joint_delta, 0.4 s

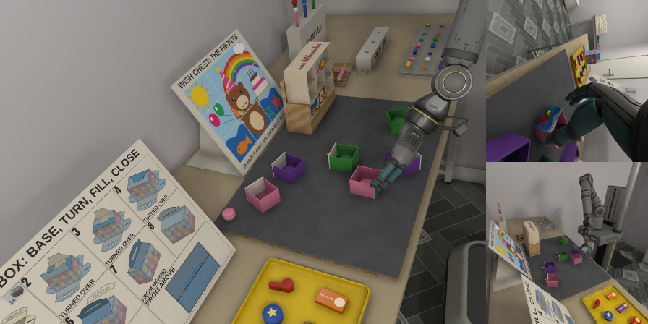R joints 20 30 55 135 20 -20 -93, 407 247 64, 53 -9 -84, 17 99 0, 67, tips 12 0 105, 17 79 105, 3 79 106. Torso joints 529. Base. Camera 311 948 677, 41 -68 -61, -91 -38 -19

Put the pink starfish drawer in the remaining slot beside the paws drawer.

R483534474488490480490499t500500500i500500500m500500500
